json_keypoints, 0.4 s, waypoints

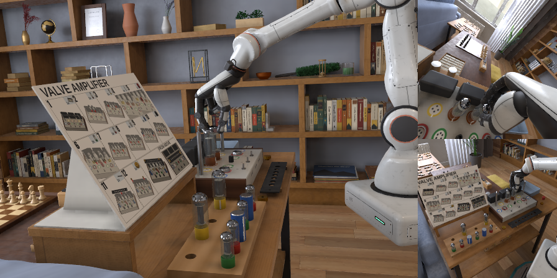R 544 -298 944, 0 0 -100, 79 -62 0, 22, tips 21 44 176, 35 87 178, 9 88 178, -14 61 79, -31 60 72. Base. Camera 699 1028 1178, -10 -98 -20, -99 12 -6
{"arm": {"points": [544.0, -297.9, 1064.2, 527.3, -284.9, 944.2, 560.6, -311.1, 944.2], "thumb": [20.8, 43.9, 176.2], "index": [34.7, 87.2, 178.3], "middle": [8.8, 88.0, 177.6], "ring": [-14.1, 60.7, 79.4], "little": [-31.0, 59.8, 72.3]}, "base": [0.0, 0.0, 0.000]}

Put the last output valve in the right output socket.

{"arm": {"points": [544.1, -297.6, 1065.5, 525.5, -283.1, 945.5, 562.5, -312.0, 945.5], "thumb": [20.8, 42.2, 176.4], "index": [34.7, 90.0, 178.1], "middle": [8.8, 90.9, 177.8], "ring": [-14.7, 60.5, 79.8], "little": [-30.4, 59.7, 72.3]}, "base": [-0.1, 0.0, 0.000]}
